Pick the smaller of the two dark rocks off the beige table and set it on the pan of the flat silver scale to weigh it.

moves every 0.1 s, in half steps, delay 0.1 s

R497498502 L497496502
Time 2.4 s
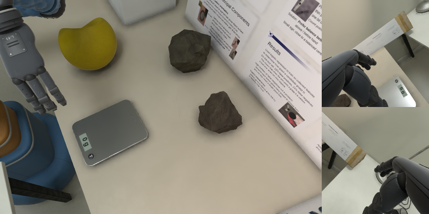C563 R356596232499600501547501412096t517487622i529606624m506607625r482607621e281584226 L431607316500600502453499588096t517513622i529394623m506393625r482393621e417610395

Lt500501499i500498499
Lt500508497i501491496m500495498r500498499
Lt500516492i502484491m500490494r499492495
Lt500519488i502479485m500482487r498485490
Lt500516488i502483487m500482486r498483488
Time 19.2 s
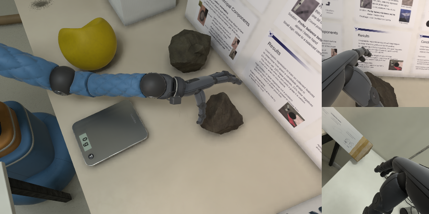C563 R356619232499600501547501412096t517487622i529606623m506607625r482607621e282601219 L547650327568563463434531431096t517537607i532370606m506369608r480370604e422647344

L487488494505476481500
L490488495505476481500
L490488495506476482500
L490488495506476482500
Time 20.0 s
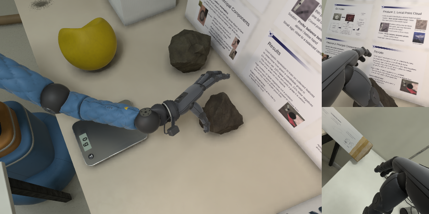C563 R356619232499600501547501412096t517487622i529606623m506607625r482607621e282601219 L544646325590544496472549417096t517537607i532370606m506369608r480370604e420645331

L495490496503486489500
L494492499503492493500
hold
L497496502
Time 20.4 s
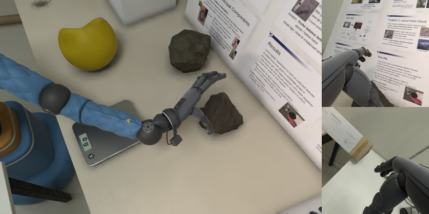C563 R356619232499600501547501412096t517487622i529606623m506607625r482607621e282601219 L544645325592538505482553417096t517537607i532370606m506369608r480370604e422642330

hold
hold
R497508499e501510497 L497506499e509498504
R499526498e502524492 L497524499e512518509
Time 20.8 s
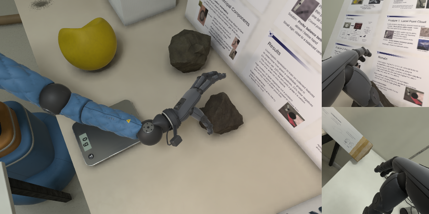C563 R356619232499600501547501412096t517487622i529606623m506607625r482607621e282602219 L544645324592538504482552417096t517537607i532370606m506369608r480370604e422642330

R499540498e503532486 L498540501e512538512
R497542499e504534483 L497544499e510546508
R497534502e504528483 L497534502e507546507
R496522505e508520486 L495518503e506546506
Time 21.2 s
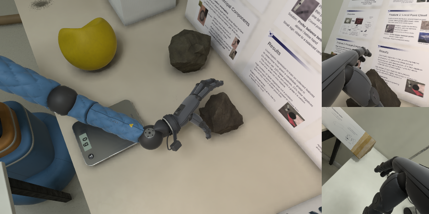C563 R356629232499600501547501412096t517487622i529606623m506607625r482607621e283609216 L544655324592538504482552417096t517537607i532370606m506369608r480370604e424652333

R496506505e505508492 L495502503e507524503
Le504502500
hold
hold
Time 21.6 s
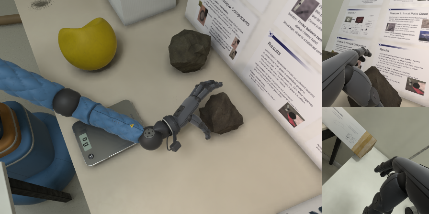C563 R356630232499600501547501412096t517487622i529606623m506607625r482607621e284610215 L544656325592538504482552417096t517537607i532370606m506369608r480370604e424656335

hold
hold
L498498501
L501500502
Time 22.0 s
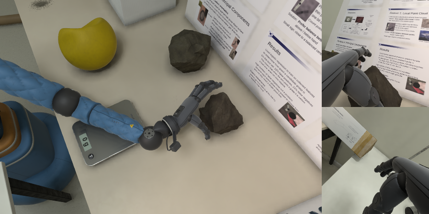C563 R356630232499600501547501412096t517487622i529606623m506607625r482607621e283610215 L544656325592538504482553417096t517537607i532370606m506369608r480370604e424656334

L502502503
L502504503
L504506502
L505504504
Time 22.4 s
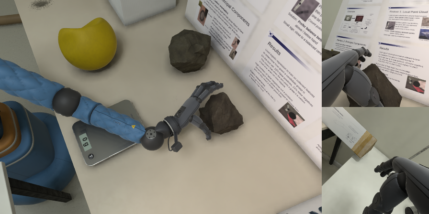C563 R356630232499600501547501412096t517487622i529606623m506607625r482607621e283610215 L546658325592538504482553417096t517537607i532370606m506369608r480370604e425654334

L505502504499498498500
L504502502
L501502502498500501500
L501500502
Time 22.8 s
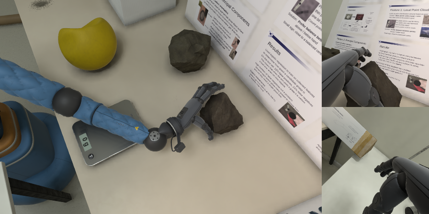C563 R356630232499600501547501412096t517487622i529606623m506607625r482607621e283610215 L547660325592538505483552416096t517537607i532370606m506369608r480370604e427652332

hold
hold
hold
Lt500496503i499506505m500505505r501505504
hold
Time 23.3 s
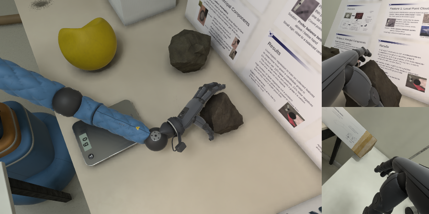C563 R356630232499600501547501412096t517487622i529606623m506607625r482607621e283610215 L548660325592538505483552416096t517536607i532371608m506370609r480371605e427651332

Lt500496503i499506505m500506505r500504504
Lt500497503i499506504m500506504r500504504
Lt500497504i499505504m500506504r500504504
Lt500496504i500501500m500506504r501505504
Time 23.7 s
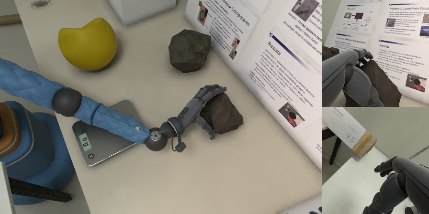C563 R356630232499600501547501412096t517487622i529606623m506607625r482607621e283610215 L548660325592538505483552416096t517532611i531378613m506378615r480377610e427651332

Lt500500499m500505504r501505504
Lt500501497m500505503r501505504
Li500499500m500505504r501505504
Li500499499m500505503r501506504
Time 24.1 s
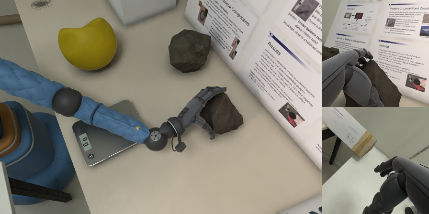C563 R356630232499600501547501412096t517487622i529606623m506607625r482607621e284610215 L548660325592538504483552416096t517533609i531377612m506384620r481383615e427651332

Lm500505503r501506504
Lm500506503r501506503
Lt500498502i500501501m500501500r500500499
Lt500490507i500506504m500504500r500498499
Lt499482511i500511506m500507501
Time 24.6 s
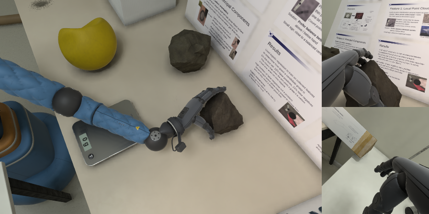C563 R356630232499600501547501412096t517487622i529606623m506607625r482607621e284610215 L548660325592538505483552416096t517533609i531377612m506388622r482388618e427651332

Lt499481510i500511505m500509501
Li500512505m500511502r500501500
Lt499484507i499515507m500514503r500504502
R497496502 Lt499485507i499516508m500516504
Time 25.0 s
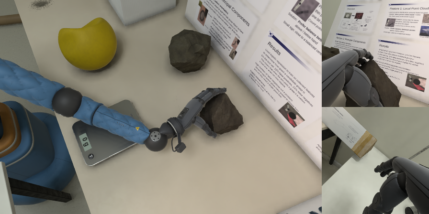C563 R356630232499600501547501412096t517487622i529606623m506607625r482607621e283610215 L548660325592538505483552416096t517525616i531378613m506387621r481387618e427651332

Li499516508
Lt500480508i499514506
hold
hold
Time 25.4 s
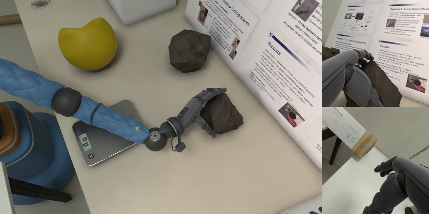C563 R356630232499600501547501412096t517487622i529606623m506607625r482607621e284610215 L547660325592538505483552416096t516528615i531380615m506390623r482390620e427651332

L498496501
L498494501
L498492501t499482508i500515506
L499490503
L499488503
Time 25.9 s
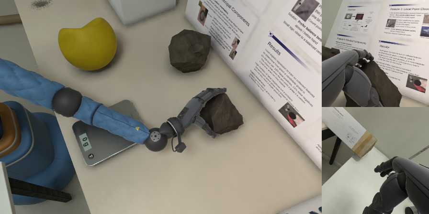C563 R356630232499600501547501412096t517487622i529606623m506607625r482607621e284610215 L547660325592538505483552416096t516529614i531381615m506390624r482390620e427651332

L498488501t500481508i500513505
L498486501
L497482499
L497480499
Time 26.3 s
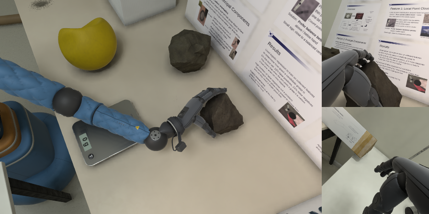C563 R356630232499600501547501412096t517487622i529606623m506607625r482607621e283610215 L548660325592539505483551416096t515528615i530382615m506390624r482390620e427652332

L498478501t502483508i500513505m499514502
L496476500
L496474500
L496478500t504482508i500509503m499511501
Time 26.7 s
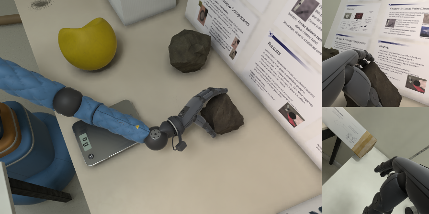C563 R356630232499600501547501412096t517487622i529606623m506607625r482607621e283610215 L548658325592539504482551416096t515529614i530388618m506393625r482390620e427652333

L498480501t503480509i500505502m499512501r500501501
Lt500475509i500505502m500507501r500502501
Lt499475508i500505503m500508501r500503501
L497492502i500505502
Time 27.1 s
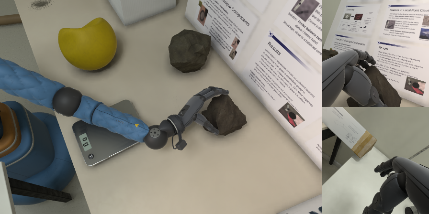C563 R356630232499600501547501412096t517487622i529606623m506607625r482607621e283610215 L548656325592539504482550416096t518518620i529396621m506395625r482392621e427651332

Lt500472506i500508504m500521499r500503500
L497496502500500500500t500474506i499511506m500520499r501508500
Lt499480505i500507504m500518499r501513500
Lt499489503i500502502m500514500
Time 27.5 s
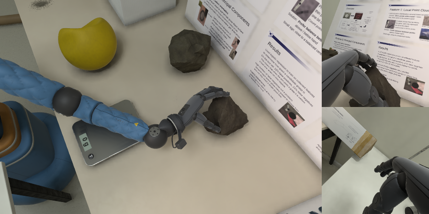C563 R355630232499600501547501412096t517487622i529606623m506607625r482607621e284610215 L548656325592539502481549415096t518512622i528401625m506398625r483401621e427652333

Lt499495501i501498499m500512500
Lm500510500r500501500
Lt499497501i500499500m500504500r500499500
Lt500499500i500499500m500499500r500498500
